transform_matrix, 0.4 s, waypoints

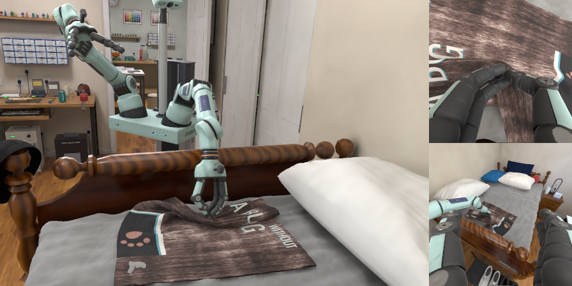R 709 242 1450, 30 87 -39, 94 -33 0, 152, tips 0 -92 177, 15 91 178, -15 91 178. L 735 759 950, 34 26 -90, 83 -54 16, 0, tips 0 18 172, 15 1 173, -15 9 172. Camera 1598 1186 1526, -85 -42 -32, -46 89 5
right matrix: 0.129 0.945 0.301 0.709 0.367 -0.328 0.871 0.242 0.921 -0.002 -0.389 1.450; gripper: 0.152; thumb: 0.000 -0.092 0.177; index: 0.015 0.091 0.178; middle: -0.015 0.091 0.178
left matrix: 0.442 0.829 0.343 0.735 0.801 -0.537 0.265 0.759 0.403 0.157 -0.901 0.950; gripper: 0.000; thumb: 0.000 0.018 0.172; index: 0.015 0.001 0.173; middle: -0.015 0.009 0.172

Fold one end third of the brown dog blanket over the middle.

right matrix: 0.130 0.945 0.301 0.710 0.367 -0.328 0.871 0.242 0.921 -0.002 -0.389 1.450; index: 0.015 0.090 0.178
left matrix: 0.442 0.829 0.343 0.739 0.801 -0.537 0.265 0.755 0.403 0.158 -0.901 0.930; thumb: 0.000 0.008 0.168; index: 0.015 0.006 0.170; middle: -0.015 0.012 0.169
